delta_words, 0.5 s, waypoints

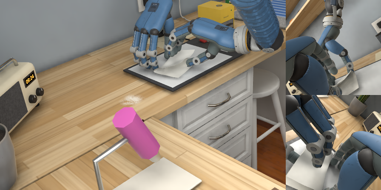R 0 570 1327, 0 100 0, -58 0 -81, 74, tips 26 25 198, 37 125 200, 7 125 200, -22 126 194. L 89 544 1280, -62 71 35, 62 71 -34, 40, tips 26 -42 198, 37 -108 200, 7 -108 199, -22 -109 194. Camera 1368, -5 47 88, 99 11 0

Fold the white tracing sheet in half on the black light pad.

R right 0 close 1t500500500i500500500m500500500r500500500 L right 33 up 7 near 20 tipaway 0 open 4t501501500i500499500m500499500r500499500
